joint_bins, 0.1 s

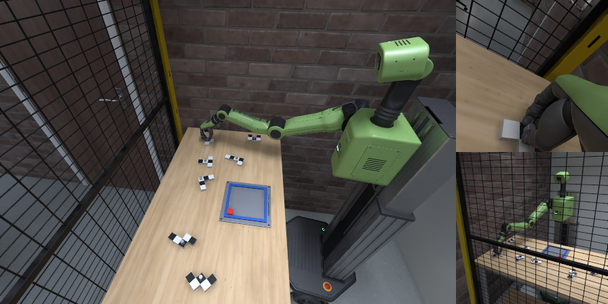R joints 59 4 45 -66 4, 763 -211 29, 0 0 -100, 99 -12 0, 6, tips 15 36 125, 23 57 126, 6 58 125, -10 40 65. Torso joints 643. Base. Camera 386 688 803, 20 -71 -67, -96 -27 0

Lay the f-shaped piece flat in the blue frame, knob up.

128 128 132 124 128 0 128 128 128 128 127 127 128 128 128 128 128 127 128 128 128 128
